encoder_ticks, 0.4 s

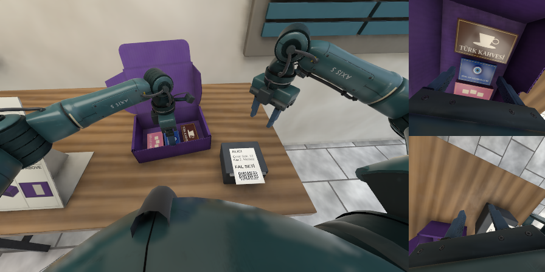R joints 70 62 -57 116 -92 106 -64, 402 -282 914, 1 1 -100, -91 -42 -1, 52. L joints 79 12 -84 79 -102 91 -23, 491 7 817, 0 0 -100, -100 -1 0, 94. Torso joints 305. Base. Head -14 49. Camera 105 -20 1231, 64 -16 -75, -25 -97 0
2842,2755,1394,3370,998,3257,1325,52,2943,2184,1093,2947,891,3088,1785,94,305,0,0,2048,1884,2603

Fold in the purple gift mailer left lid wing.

2946,2687,1324,3315,1036,3243,1676,44,3029,2199,1151,2965,964,3178,1788,91,304,0,0,2048,1884,2603
